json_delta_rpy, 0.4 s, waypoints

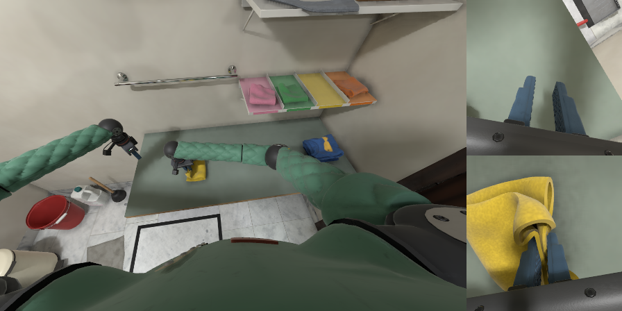R 636 183 789, 1 -15 -99, 0 99 -15, 9. L 700 440 900, 0 -5 -100, 77 64 -3, 22. Base. Head -9 54. Camera 136 -3 1602, 57 -9 -82, -15 -99 1

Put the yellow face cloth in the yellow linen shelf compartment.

{"right": {"position": {"x": 2.0, "y": -62.7, "z": 123.0}, "rotation": {"roll": 12.4, "pitch": -8.1, "yaw": -21.6}, "grip": 0.04}, "left": {"position": {"x": -0.1, "y": -0.2, "z": 1.3}}, "base": {"forward": -0.1, "left": 0.0, "turn_left": 0.0}, "head": {"pan": -0.1, "tilt": -0.1}}
